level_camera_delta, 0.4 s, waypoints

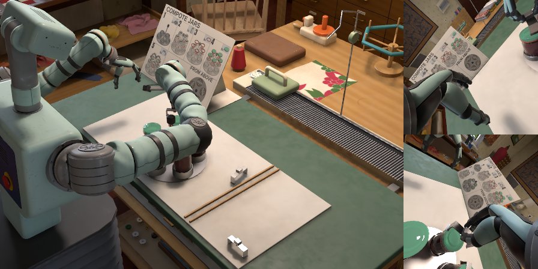R -99 1022 1527, 0 100 0, 17 0 99, 12, tips 13 27 104, 18 50 106, 3 52 105. L -272 1020 1679, 0 100 0, -82 0 -57, 72, tips 13 3 104, 18 -82 105, 4 -81 105. Base. Camera 1195, -1 60 80, 100 1 0

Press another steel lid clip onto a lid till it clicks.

R500509501500501500488t501511496i499491497m500495498 L500500500500500500501t500500500i500500500m500500500 B500500500
